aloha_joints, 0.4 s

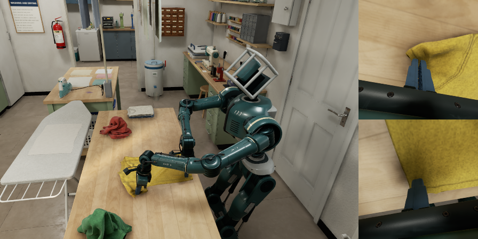R joints 89 -8 -103 77 92 -78 85, 399 122 908, 0 0 -100, 1 -100 0, 0. L joints 75 21 -76 50 66 -73 29, 666 199 896, 27 0 -96, 1 -100 1, 3. Torso joints 417. Base. Camera 639 1154 1790, -16 -88 -46, -99 17 2
[1.301, 0.364, -1.323, 0.869, 1.159, -1.281, 0.509, 0.03, 1.549, -0.138, -1.794, 1.347, 1.599, -1.355, 1.475, 0.00, 0.417, 0.000, 0.000, 0.000]

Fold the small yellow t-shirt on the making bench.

[1.300, 0.367, -1.322, 0.876, 1.157, -1.283, 0.512, 0.05, 1.547, -0.138, -1.792, 1.345, 1.598, -1.357, 1.475, 0.01, 0.417, 0.000, 0.000, 0.000]
